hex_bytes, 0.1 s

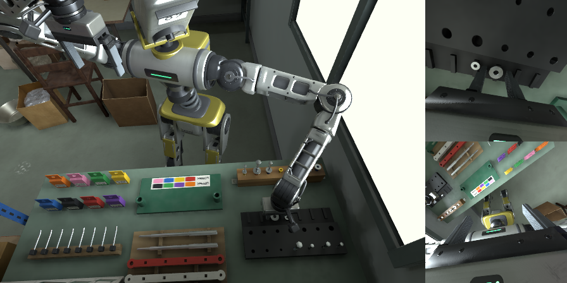R -298 337 485, 0 100 0, -94 0 33, 110. L 171 857 287, 0 100 0, -100 0 -4, 41. Base. Camera 881, -5 81 59, 100 6 0

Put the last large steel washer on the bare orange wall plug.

800800800800800800000800800800800800800FDB800800800
